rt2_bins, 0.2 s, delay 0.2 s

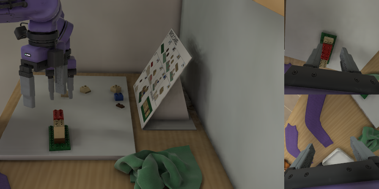R 454 -319 281, 0 0 -100, 56 83 0, 94. L 441 43 138, 1 0 -100, 97 22 0, 48. Base. Camera 617 -1268 662, 6 93 -37, 100 -5 5

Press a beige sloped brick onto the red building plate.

0 128 128 128 128 128 128 0 133 159 126 129 127 142 125 128 128 128
